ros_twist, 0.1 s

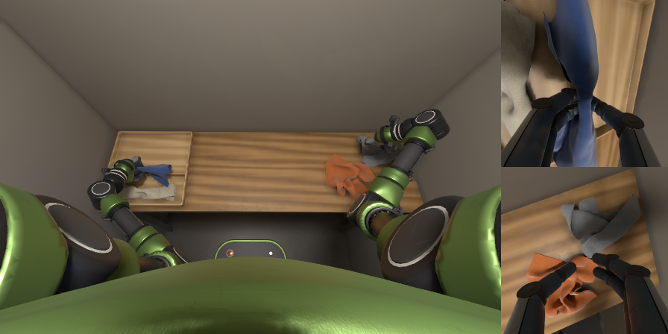R 524 -518 144, 13 -17 -98, -27 -95 13, 23, tips 0 -21 146, 12 19 147, -12 19 147. L 455 462 85, 46 0 -89, 88 -12 46, 0, tips 0 9 143, 12 -4 144, -12 -3 146. Base. Head 0 66. Camera 93 0 918, 41 0 -91, 0 -100 0

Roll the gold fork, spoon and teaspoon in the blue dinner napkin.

right_twist: {linear: {x: 0.000, y: 0.000, z: 0.000}, angular: {x: 0.00, y: 0.00, z: 0.00}}
right_gripper: {position: 0.023}
right_thumb: {thumb_x: 0.000, thumb_y: 0.000, thumb_z: 0.000}
right_index: {index_x: 0.000, index_y: 0.000, index_z: 0.000}
right_middle: {middle_x: 0.000, middle_y: 0.000, middle_z: 0.000}
left_twist: {linear: {x: 0.000, y: 0.000, z: 0.000}, angular: {x: 0.00, y: 0.00, z: 0.00}}
left_gripper: {position: 0.000}
left_thumb: {thumb_x: 0.000, thumb_y: 0.000, thumb_z: 0.000}
left_index: {index_x: 0.000, index_y: 0.000, index_z: 0.000}
left_middle: {middle_x: 0.000, middle_y: 0.000, middle_z: 0.000}
cmd_vel: {linear: {x: 0.000, y: 0.000}, angular: {z: 0.00}}
head: {pan: 0.00, tilt: 0.00}
